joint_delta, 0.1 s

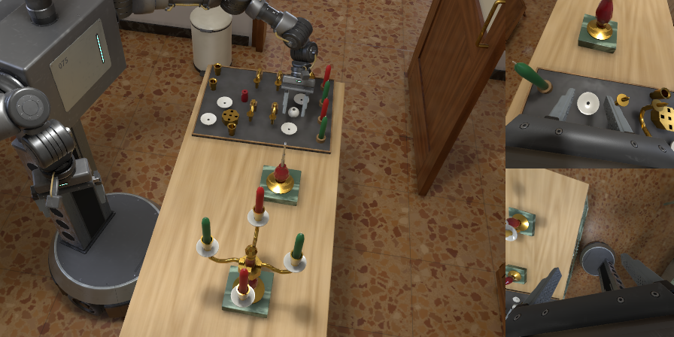R joints 152 53 -125 134 -80 37 -152, 360 -359 1240, 0 0 -100, -72 -70 0, 110. L joints 80 47 -111 50 -44 48 31, 613 425 922, 15 -62 -77, -97 -23 0, 54. Torso joints 826. Base. Camera 951 -783 2200, -23 57 -79, 91 41 4

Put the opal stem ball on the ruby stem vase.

R499500500499500500499500 L488513471441505545472500 B500500500
